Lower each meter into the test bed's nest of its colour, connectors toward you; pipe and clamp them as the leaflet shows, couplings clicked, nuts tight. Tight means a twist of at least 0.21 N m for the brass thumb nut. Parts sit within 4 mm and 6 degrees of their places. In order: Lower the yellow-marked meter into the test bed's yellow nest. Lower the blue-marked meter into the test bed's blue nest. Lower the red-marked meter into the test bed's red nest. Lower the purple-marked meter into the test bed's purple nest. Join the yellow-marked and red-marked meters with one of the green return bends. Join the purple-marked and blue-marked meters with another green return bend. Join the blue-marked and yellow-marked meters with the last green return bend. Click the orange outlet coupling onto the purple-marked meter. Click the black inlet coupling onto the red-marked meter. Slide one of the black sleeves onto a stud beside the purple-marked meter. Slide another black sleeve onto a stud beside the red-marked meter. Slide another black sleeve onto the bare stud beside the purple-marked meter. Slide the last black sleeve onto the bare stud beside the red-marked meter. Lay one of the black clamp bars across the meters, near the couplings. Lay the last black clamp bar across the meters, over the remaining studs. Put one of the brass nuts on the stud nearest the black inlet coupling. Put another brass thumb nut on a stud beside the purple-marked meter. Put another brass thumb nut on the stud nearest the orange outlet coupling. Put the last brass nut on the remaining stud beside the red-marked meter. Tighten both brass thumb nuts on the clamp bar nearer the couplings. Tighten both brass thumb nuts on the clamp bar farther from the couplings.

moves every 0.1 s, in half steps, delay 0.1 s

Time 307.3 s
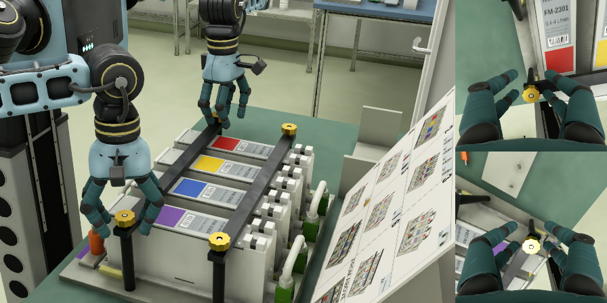C529 R466620412503600491402501483039t519472631i519528631m481528631r481472631e394567392 L504618502507600495448499415039t519528631i519473631m481472631r481528631e515572578

hold
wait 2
R499500504500504500500t500511500i500488500m500489500r500512500 L499498502500504500500t500488500i500512500m500512500r500488500
R499500504500506500500m500488500 L499498502501506498500
R498500503500508500500t500512500i500488500m500488500r500513500 L499498502501508498500t500488500i500512500m500512500r500487500
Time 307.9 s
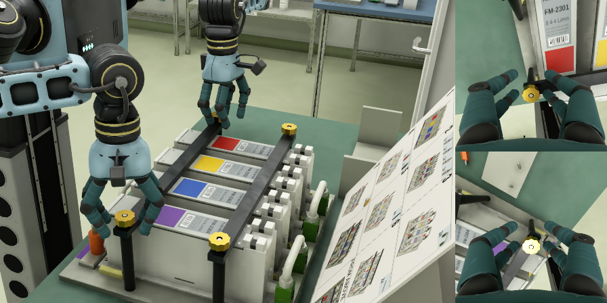C529 R466620412503600491401501483030t519477631i519523631m481524631r481476631e394567392 L504618502507600495447499415029t519522631i519477631m481476631r481524631e516572578

R496498502500516500500t500500499i500499499m500499499r500502499 L497500500498516499500t500500499i500501499m500502499r500498499
R490498503500552500500t500501499i500496498m500493497r500508497 L494500498498552499500t500499498i500504497m500508496r500492496
R485500504500594500500t500504497i500490495m500486494r500515493 L489500494500594500500t500496497i500510495m500515494r500484493
R482498507500628500500t500509496i500484493m500480492r500520491 L483500492500628500500t500491496i500515493m500519492r500480491
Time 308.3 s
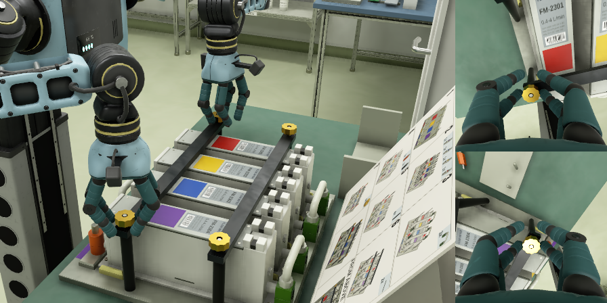C529 R466620412501600491400501498018t519482630i519516630m481522631r481480632e394567392 L504618501506600494435499424016t519517630i519484630m481479631r481521631e515572578

R480498510500646500500t500508497i500487494m500481493r500519492 L480498493500646500500r500480492e500494503
R479498514500652500500i500493497 L478498496500652500500i500507497
R482498517499654502500t500501500i500498499 L479498502499654502500t500499500i500502500
R484498521499654502500i500499500 L477498508499654502500i500501500
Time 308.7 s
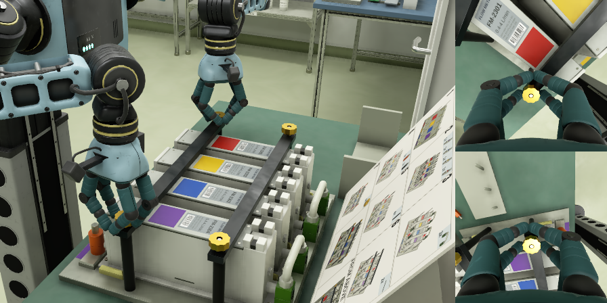C529 R465621413495600493426501568000t519490627i519504625m481521631r481481631e394567392 L501618498501600492401500489000t519509627i519496625m481480631r481520631e516572578

R490498523499654502500 L479498512499654502500
R494498525500654500500 L481498516500654500500
R498498526500654500500 L482498517500654500500e501496498
R504498525500654500500 L487498520500656500500
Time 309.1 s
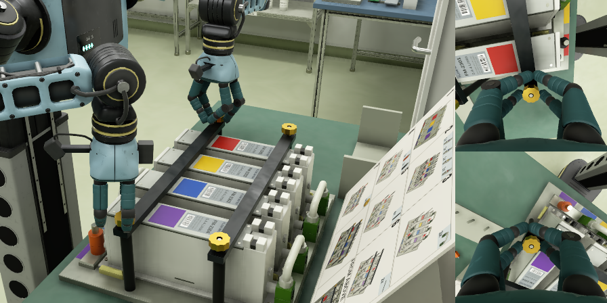C529 R465621414491600497489502599000t519490627i519504625m481520631r481480631e394567392 L497618498494600493418499558000t519510627i519496625m481480631r481520631e515573578

R506498525500656500500 L490498523500656500500
R512498521500656500500 L495498524500656500500
R513498520501654498500 L499498524500654500500
R516498515501654498500 L505498524500654500500
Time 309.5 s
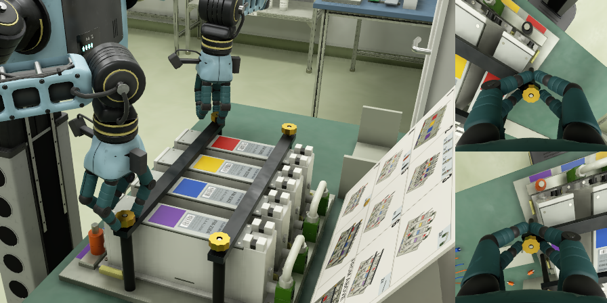C529 R466621416493600505574502567000t519490627i519504625m481520630r481480631e394567392 L494618502491600500498500600000t519510627i519496625m481480631r481520631e515572578

R519498512501654498500 L509498522500654500500e501492496
R520498507501654498500 L513498520501654498500e502488494
R520498503501654498500 L517498518501654498500e502486494
R521498498501654498500 L519498514501654498500
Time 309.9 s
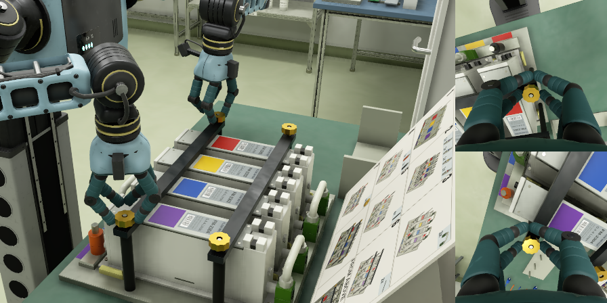C529 R468621416499600509600502492000t519490627i519504625m481520631r481480631e394567392 L494618506494600507572500569000t519510627i519496625m481480631r481520631e516571578

R519498494500656500500e501500498 L520498510500656500500
R517498490500656500500e501498498 L522498504500656500500
R514498488500656500500e501496498 L522498501500656500500
R509498484498654499500 L521498496498654499500r500481493
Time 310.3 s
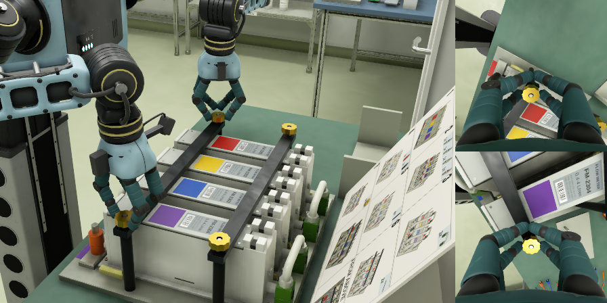C529 R468621414506600507561502421000t519490627i519504625m481520631r481480631e394567392 L497618509501600509600500493000t519510627i519496625m481480631r481520631e516570578

R506498482498654499500 L519498492498654499500
R502498481498654499500 L516498489498654499500
R496498482498654499500 L512498487498654499500
R492498481498654499500 L508498483498654499500
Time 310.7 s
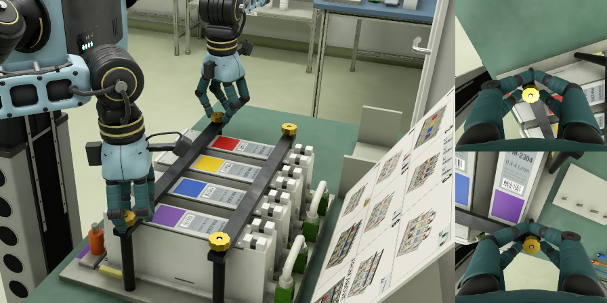C529 R468621413509600501493502400000t519490627i519504625m481521631r481480631e394567392 L501618508506600506570500429000t519510627i519496625m481480631r481520631e516569578

R489498484498648499500 L505498484498648499500
R490496490498610499500 L501498488498610499500
hold
hold
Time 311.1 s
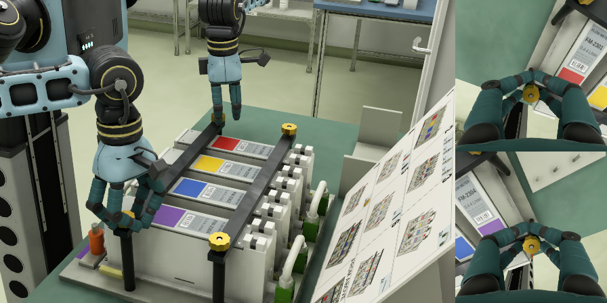C529 R467621412507600495425502434000t519490627i519504625m481520631r481480631e393566392 L504618505509600500500500400000t519510627i519496625m481480631r481520631e516569578

hold
hold
hold
hold
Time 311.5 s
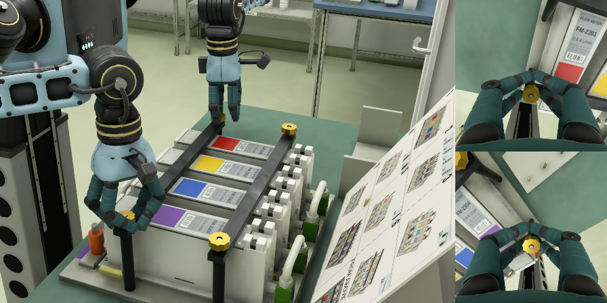C529 R467621412506600493418501443000t519490627i519504625m481520631r481480631e394566392 L504618505509600498489499401000t519510627i519496625m481480630r481520631e516569578

hold
Rt500499500i500501500m500484494r500517494 L500498503500498500500t500501500i500499500m500516494r500483494
R500498503500488500500t500493502i500510503m500493497r500507497 L499498504500488500500t500507502i500491503m500507498r500493497
R505498506500450500500t500485503i500520505m500503500r500496500 L499498512500450500500t500515503i500481505m500496500r500503499
R509496512500404500500t500484503i500522505m500507500r500492500 L497498518500406500500t500516503i500478505m500493500r500507500
R511496518500370500500m500507500r500492500 L494498521500372500500t500512502m500492500r500507500
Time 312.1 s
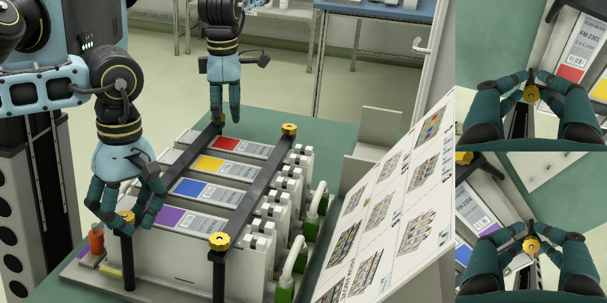C529 R467621412507600495431501428025t519478630i519519630m481523631r481477631e394567392 L504618506509600500509499400024t519522630i519482630m481477630r481523630e516569578

R509498522500352500500t500495501m500506501 L489498522500354500500m500494501r500506501
R505498524500348500500m500502501r500498501 L486500519500348500500m500497501r500503501e499508494
R499500524501346498500 L482500517500346500500e499506494
R495498524501346498500m500499500r500501500 L480500513500346500500e500506497
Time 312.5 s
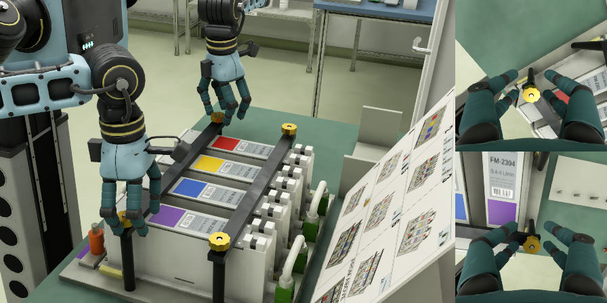C529 R469620414509600502503501400038t519473631i519527631m481528631r481472631e394566392 L501618509506600506577499436039t519528631i519473631m481472631r481528631e516571578

R490500523501344498500 L477500510502346501500m500501500r500499500e500508497
R487498520500344500500 L478498506502346501500e500510497
R484498518500344500500 L478498503502344501500e500506497
R480498513500346500500 L480498497500344500500
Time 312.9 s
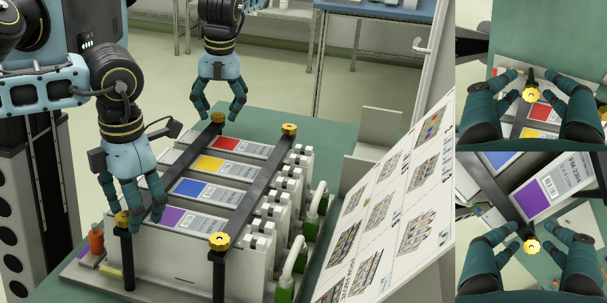C529 R468621415505600508576501435039t519473631i519527631m481527631r481473631e394566392 L496618508500600509599499514039t519528631i519472631m481472631r481528631e515572578

R478498509500346500500 L480498493500344500500
R476498505500346500500 L481500488500346500500
R476498502500344500500 L484500485500346500500
R477498498502344501500 L488500483499346502500
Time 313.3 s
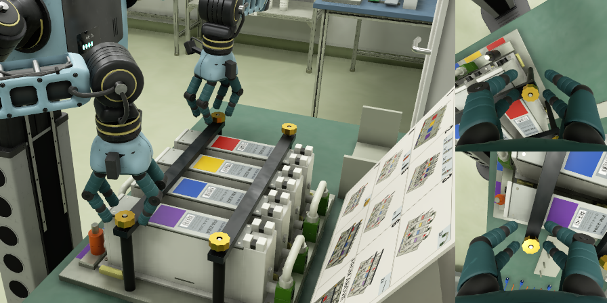C529 R467620416498600509599501512039t519473631i519527631m481527631r481473631e393566392 L494618505494600506556499583039t519528631i519472631m481472631r481528631e515573577

R479500494502344501500 L493500482499346502500e499502504
R483500490500346500500 L499498482499344502500
R485500486500346500500 L502498481500344500500
R488498483500344500500 L506498482500344500500
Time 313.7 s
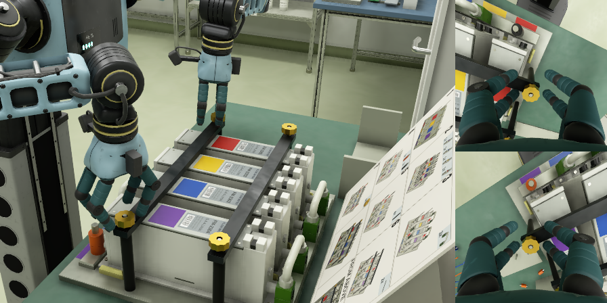C529 R466621416492600505558501582039t519473631i519527631m481527631r481473631e394567392 L494618501491600499477499597039t519528631i519472631m481472631r481528631e515574578

R492498481499344502500 L509498484498346499500
R497498480499344502500 L514498488498346499500
R502498481498346499500 L517498490498346499500
R506498482498346499500 L519500494498346499500e500498503
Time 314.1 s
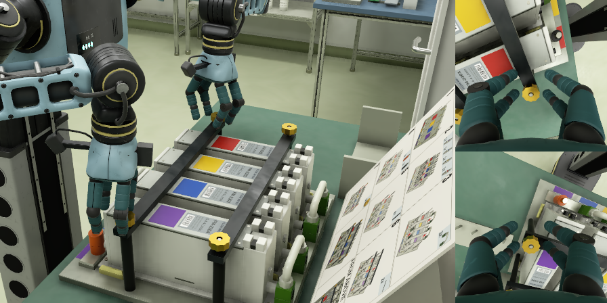C529 R465621415491600498488501599039t519473631i519527631m481527631r481473631e394567392 L497618498494600494418499557039t519528631i519472631m481472631r481528631e515574578

R509498484498346499500 L521500498500344500500
R512498487498344499500 L519500504500344500500
R516498492498344499500 L520498507498344499500
R519498494498344499500 L518498513498346499500
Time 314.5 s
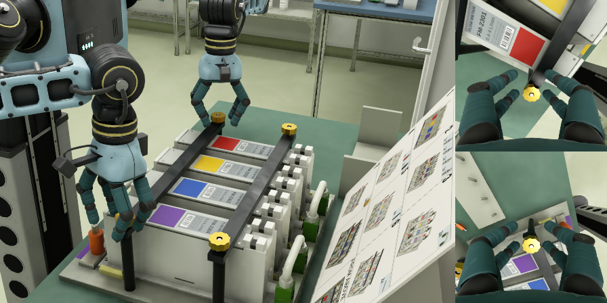C529 R465620413497600492413501549039t519473631i519527631m481527631r481473631e394567392 L502618499502600492405499468039t519528631i519472631m481472631r481528631e515575578

R518498499498352499500 L515500516498354499500
R513498500499392502500 L510500513500392500500
R506498502499436502500 L506500509500436500500
hold
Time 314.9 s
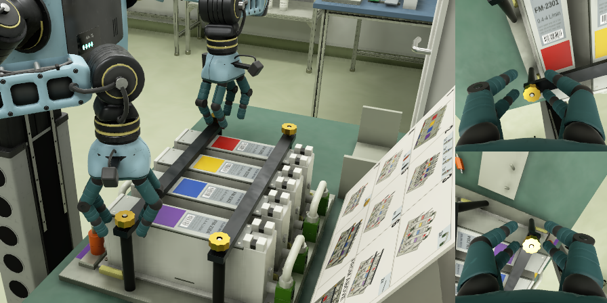C529 R466620412502600491401501489039t519473631i519527631m481527631r481473631e394567392 L504618502506600494441499419039t519528631i519472631m481472631r481528631e515576578

hold
hold
hold
R499500502500504497500t500506500i500495500m500494500r500506500 L497500500501502498500t500494500i500506500m500507500r500493500
R499500502500506497500t500512500i500489500m500488500r500512500 L497500500501506498500t500488500i500512500m500513500r500487500
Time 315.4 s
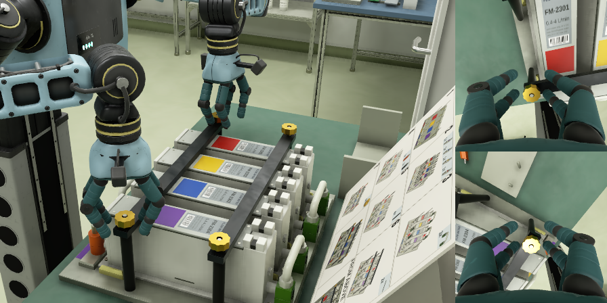C529 R466620412502600491402501482039t519473631i519527631m481527631r481473631e394567392 L504618502507600495447499415039t519528631i519472631m481472631r481528631e515576578

R497500500500508497500t500512500i500489500m500488500 L497500500500508500500t500488500m500513500r500487500
R496500502500516500500t500510500i500489500r500511500 L496500499500516500500t500489500i500512500m500508500r500492500e502492501
R490500503500552500500i500495500m500501499r500499500 L492500497500552500500t500495500i500505500m500501499r500500499
R485500504500594500500t500503500i500496500 L488500493500594500500t500497500i500505500
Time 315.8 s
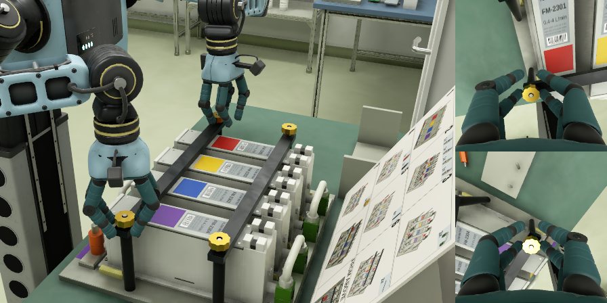C529 R466620412503600491401502488014t519486631i519516631m481521632r481479632e394567392 L504618502507600495443499418013t519514631i519485631m481479633r481521633e515575577

R481500506500628500500t500501499i500498499m500492498r500507498 L484500491500628500500t500499499i500503499m500510497r500490497
R478500509500646500500t500505498i500492497m500485496r500514496 L480500493497644500500t500494497i500509496m500517494r500482494
R480498513500652500500t500509496i500486494m500479493r500521493 L478500496497650500500t500490495i500515492m500524491r500476491
R482500517499654502500t500510495i500484493m500476491r500523491 L477500500499654502500i500515492m500524490r500475490e500494503
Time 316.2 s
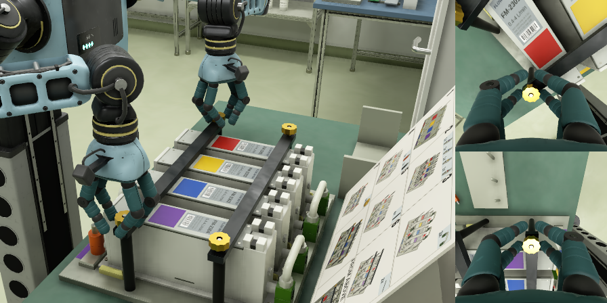C529 R465621413497600491414502551005t519490630i519511629m481520632r481480632e393567392 L502618499502600492405500469003t519510629i519491629m481480632r481520632e515575578

R487500520499654502500 L479500504500654500500i500510495e502490501
R490500523500654500500i500492496 L478500509500654500500i500508496m500524490
R495500524500654500500t500505498 L480500513499654502500
R499500524502654501500 L482500517499654502500
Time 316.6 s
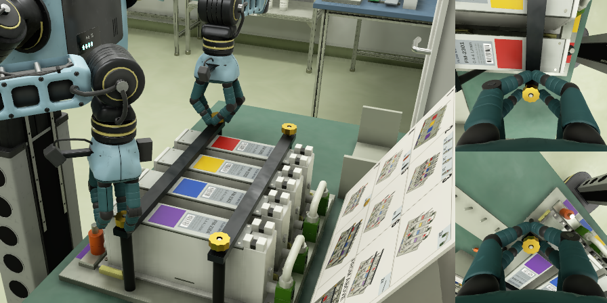C529 R465621414492600495469502595000t519493628i519505627m481520631r481480632e394567392 L498618498496600492408500540000t519507628i519495627m481480632r481519632e515574578

R502498524502654501500 L486500519499654502500
R506498522502656501500 L489500522500654500500
R510498520500656500500 L495500524500654500500
R514498518500656500500 L498500523500654500500e501494496
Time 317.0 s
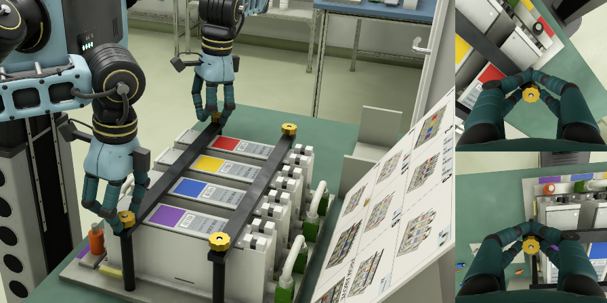C529 R466621416491600504558502582000t519493628i519505627m481519631r481480632e394568392 L494618501491600498477500597000t519507628i519495627m481480632r481519632e515574578

R518498513500654500500 L503500522500654500500e501492496
R520498510501654498500 L506500522500654500500e501490496
R521498506501654498500 L510500520500654500500e501490496
R520498500501654498500 L514500518500654500500e501490496
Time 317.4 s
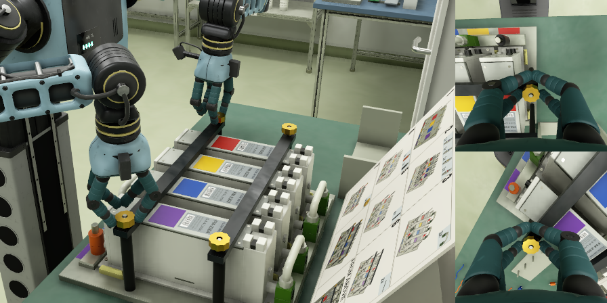C529 R467621416497600509599502512000t519493628i519505627m481519631r481480632e394567392 L494618505493600505556500583000t519507628i519495627m481480632r481520632e515573578

R520498497500654500500 L518500513501654498500e502488494
R518498493500654500500 L518500509501656498500
R516498489498654499500 L519500504501656498500
R511498486498656499500 L519500502500654500500
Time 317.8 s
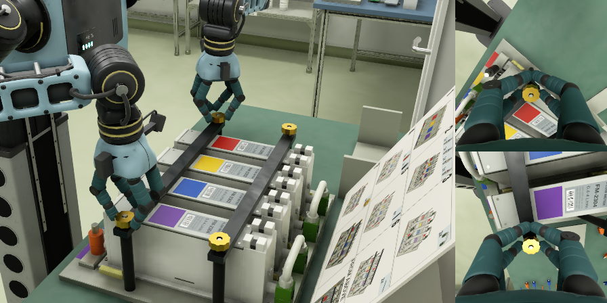C529 R468621415503600509583502444000t519493628i519505627m481520632r481480632e394567392 L496618508498600508597500526000t519507628i519495627m481480632r481520632e516572578

R508498483498656499500 L520500497500654500500
R503498482498656499500 L518500493500654500500
R499498482498654499500 L516500489500654497500e500490500
R494498481498654499500 L511500486500654497500e502484501
